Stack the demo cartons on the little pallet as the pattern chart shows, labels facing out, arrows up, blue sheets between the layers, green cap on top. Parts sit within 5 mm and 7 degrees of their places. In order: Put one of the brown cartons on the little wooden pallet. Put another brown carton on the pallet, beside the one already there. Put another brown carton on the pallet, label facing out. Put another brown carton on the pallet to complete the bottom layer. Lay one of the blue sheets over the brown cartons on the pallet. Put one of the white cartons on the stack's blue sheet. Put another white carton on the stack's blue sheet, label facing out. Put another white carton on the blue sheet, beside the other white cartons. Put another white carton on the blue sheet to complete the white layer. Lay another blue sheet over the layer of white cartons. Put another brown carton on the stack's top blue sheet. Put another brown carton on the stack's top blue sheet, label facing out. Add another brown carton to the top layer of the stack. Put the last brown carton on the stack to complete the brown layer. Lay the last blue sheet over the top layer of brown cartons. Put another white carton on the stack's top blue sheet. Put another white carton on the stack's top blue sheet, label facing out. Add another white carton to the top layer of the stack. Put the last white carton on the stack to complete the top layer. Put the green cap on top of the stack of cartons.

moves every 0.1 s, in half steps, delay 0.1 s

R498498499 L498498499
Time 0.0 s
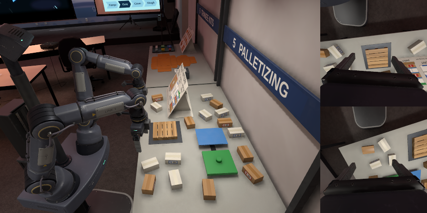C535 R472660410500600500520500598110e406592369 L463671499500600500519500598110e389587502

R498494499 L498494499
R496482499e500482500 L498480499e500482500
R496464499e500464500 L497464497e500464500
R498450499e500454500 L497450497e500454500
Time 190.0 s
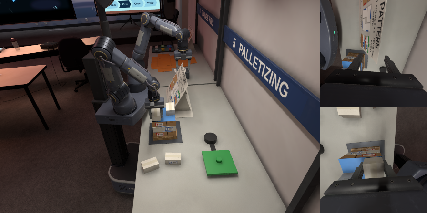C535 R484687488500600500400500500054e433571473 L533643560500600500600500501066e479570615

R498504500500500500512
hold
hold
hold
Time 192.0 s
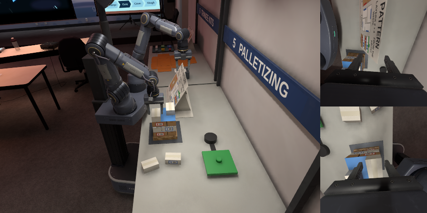C535 R484678485500600500400500506066e425568479 L533643560500600500600500501066e479570615

R492538438500538500500
R492542438500540500500
R492544438498540500500
R492546438498540500500
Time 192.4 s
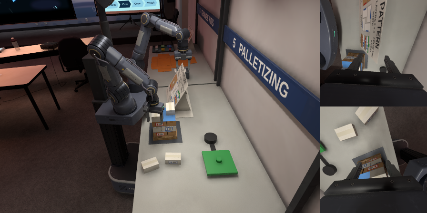C535 R483685472500600501406500533078e429570475 L533643560500600500600500501066e479570615

R492544440498538500500
R494544438498538500500
R494544440500538500500
R494544440500538500500
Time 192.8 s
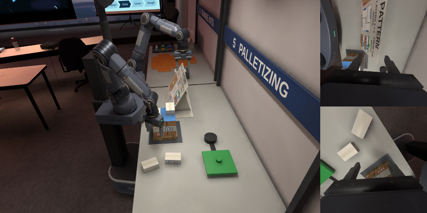C535 R482695458500600500419500559082e436574467 L533643560500600500600500501066e479570615

R492544438498540500500e522532458
R492544438498538500500
R492544438500538500500
R494542440500538500500
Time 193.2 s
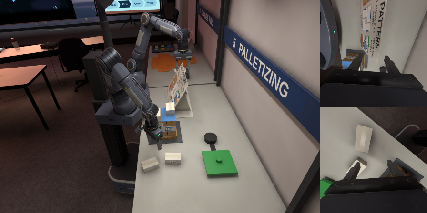C535 R481705445499600500439500579082e441580458 L533643560500600500600500501066e479570615

R494538446498536500500
R496528460498526500500
R496518476498516500500
R498508490
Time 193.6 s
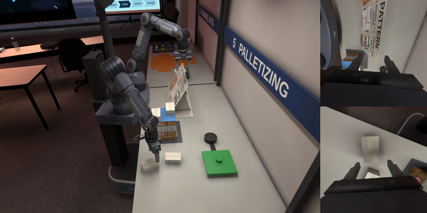C535 R480713434499600500460499592082e445587451 L533643560500600500600500501066e479570615

R498500498500502498500
hold
hold
hold
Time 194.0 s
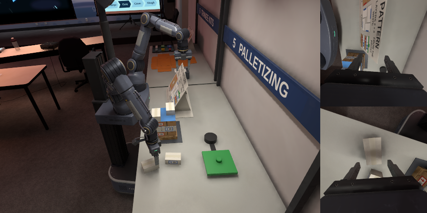C535 R480715432500600500464500593082e445588450 L533643560500600500600500501066e479570615

hold
R500518504
R500536504
R500548502
R498548502
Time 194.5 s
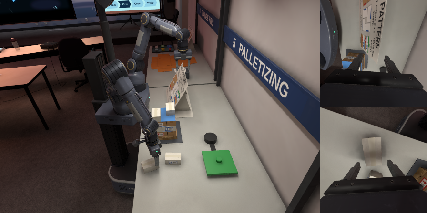C535 R480718432500600500464500593082e447590448 L533643560500600500600500501066e479570615

R498538502
R498524502498502500462
R498512502
hold
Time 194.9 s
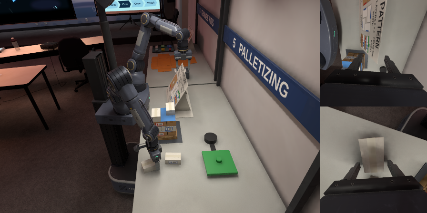C535 R480727432500600500464500593082e452596445 L533643560500600500600500501066e479570615

hold
hold
hold
hold
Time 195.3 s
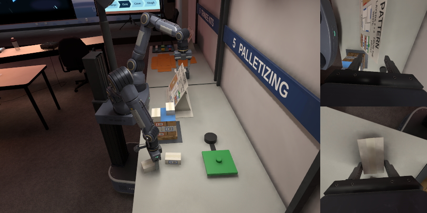C535 R480728432500600500464500593056e452596445 L533643560500600500600500501066e479570615

hold
R500482502
R500460504
R500428510
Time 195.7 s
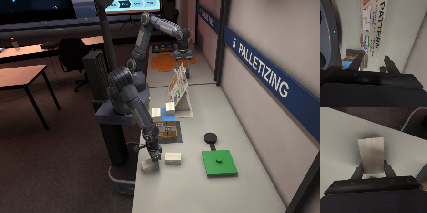C535 R480727432500600500464500593054e452596445 L533643560500600500600500501066e479570615

R502408522500502500500
R506402540500504500500
R510404558500506500500
R510412570502508500500
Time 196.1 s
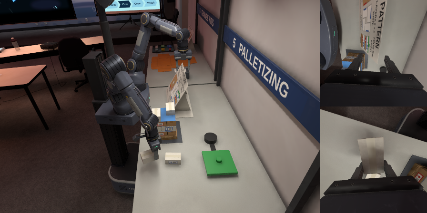C535 R481709437500600499466501594054e444583455 L533643560500600500600500501066e479570615

R512416576502510500500
R512422578500510500500
R514424580500510500500
R514430584502510500500
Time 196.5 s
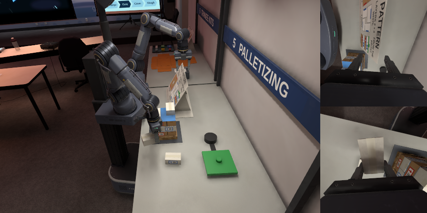C535 R483692452500600499472501596054e435573469 L533643560500600500600500501066e479570615

R516436590502512500500
R516444598500512500500
R516456602500512502500
R518468606502512500500
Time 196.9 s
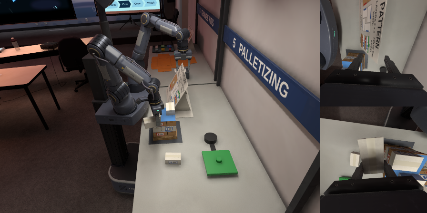C535 R487678471500600499480501598054e427569477 L533643560500600500600500501066e479570615

R520478608502514500500
R520490610502514500500
R520500610502514500500
R520508606502512500500
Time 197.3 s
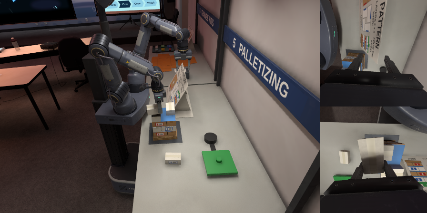C535 R491673493500600499490501599054e429569477 L533643560500600500600500501066e479570615

R516512598502512500500
R512512574502510500500
R508508546
R504504522e522506494
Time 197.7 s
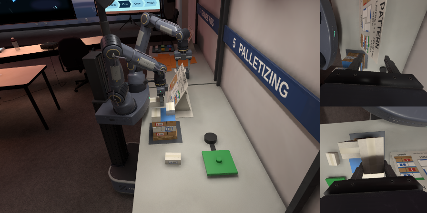C535 R494675512500600500498500600054e442570476 L533643560500600500600500501066e479570615

R500500508
hold
hold
R498514500500502500500
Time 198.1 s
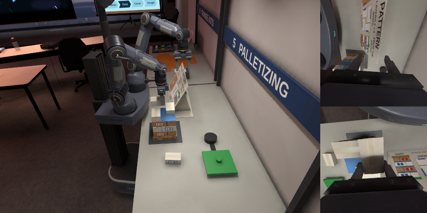C535 R495676515500600500499500600054e445571476 L533643560500600500600500501066e479570615

R498530500
R498542502
R498544500500500498500
R498534498
